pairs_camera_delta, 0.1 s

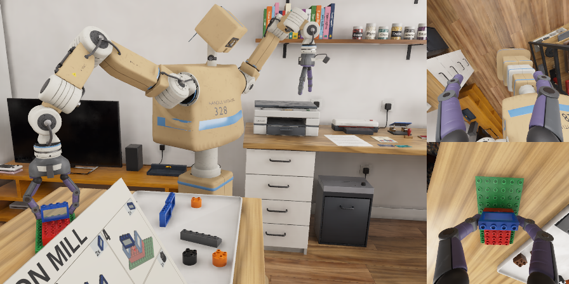R -402 176 881, -1 97 24, 90 -9 42, 57, tips 0 -36 146, 0 38 146. L 380 -215 1438, -1 97 24, -50 20 -84, 126, tips 0 75 146, 0 -74 147. Base. Camera 437, 1 -97 -24

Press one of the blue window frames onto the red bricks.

R: position x=-2 y=+0 z=+5 rotation rx=-0.1 ry=+0.0 rz=+0.1 grip=-15 thumb thumb_x=+0 thumb_y=+26 thumb_z=-7 index index_x=+0 index_y=-39 index_z=-13 | L: position x=+0 y=+0 z=+0 rotation rx=+0.1 ry=+0.0 rz=-0.1 | base forward=+0 left=+0 turn_left=+0.0
